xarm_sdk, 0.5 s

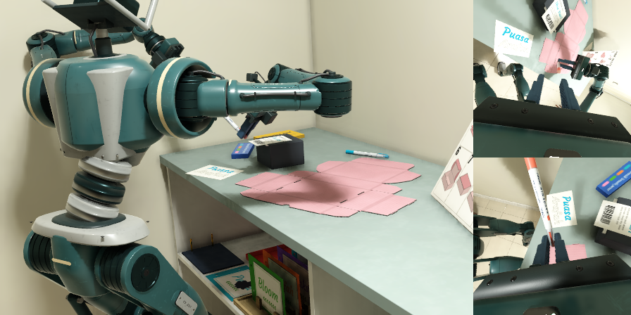R 404 -118 941, 1 66 -75, 100 -3 -2, 11. L 424 85 1084, 1 -71 -71, 0 -71 71, 32. Base. Camera -1076 -1148 1338, 79 56 -25, 56 -82 -8
right.set_servo_cartesian([404.3, -117.8, 940.8, -178.7, -41.2, 87.3])
right.set_gripper_position(89)
left.set_servo_cartesian([423.6, 85.0, 1083.9, 135.1, -0.3, 0.4])
left.set_gripper_position(244)
base.move(0.0, 0.0, 0.0)

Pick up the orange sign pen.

right.set_servo_cartesian([426.9, -49.2, 960.6, -180.5, -45.0, 90.8])
right.set_gripper_position(0)
left.set_servo_cartesian([423.5, 84.8, 1083.7, 135.1, -0.3, 0.4])
base.move(0.0, -0.1, 0.0)
